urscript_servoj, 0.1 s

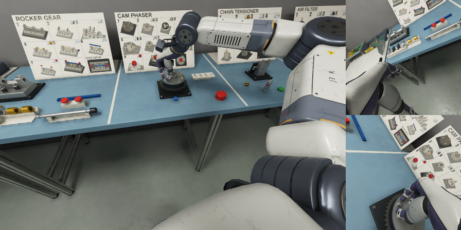R joints 124 59 -116 102 89 -58 31, 591 -282 82, -1 -1 -100, 97 23 -1, 8, tips 15 30 125, 16 63 125, 7 43 71, -10 41 63, -21 40 57. L joints 89 92 -50 123 92 -91 32, 399 400 165, 0 0 -100, -100 0 0, 96, tips 15 12 123, 21 -106 124, 4 -106 125, -13 -107 122, -28 -104 102. Torso joints 491. Base. Head -31 46. Camera 119 -41 384, 60 -35 -72, -51 -86 0
servoj([2.1653, 1.0223, -2.0285, 1.7773, 1.5542, -1.0125, 0.5425]) # right
rq_move(233) # right
set_thumb([0.015, 0.030, 0.125]) # right
set_index([0.016, 0.063, 0.125]) # right
set_middle([0.007, 0.043, 0.071]) # right
set_ring([-0.010, 0.041, 0.063]) # right
set_little([-0.021, 0.040, 0.057]) # right
servoj([1.5505, 1.6094, -0.8706, 2.1499, 1.6103, -1.5869, 0.5511]) # left
rq_move(0) # left
set_thumb([0.015, 0.012, 0.123]) # left
set_index([0.021, -0.106, 0.124]) # left
set_middle([0.004, -0.106, 0.125]) # left
set_ring([-0.013, -0.107, 0.122]) # left
set_little([-0.028, -0.104, 0.102]) # left
set_torso([0.491])
set_base([0.000, 0.000, 0.0000])
set_head([-0.5325, 0.8011])

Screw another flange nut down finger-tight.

servoj([2.0523, 1.0470, -1.9128, 1.6485, 1.8474, -0.9965, -0.0556]) # right
rq_move(235) # right
set_index([0.015, 0.063, 0.125]) # right
set_middle([0.007, 0.043, 0.072]) # right
set_ring([-0.010, 0.040, 0.064]) # right
set_little([-0.021, 0.039, 0.059]) # right
servoj([1.5485, 1.6100, -0.8728, 2.1510, 1.6083, -1.5839, 0.5511]) # left
set_torso([0.492])
set_base([0.000, 0.000, -0.0001])
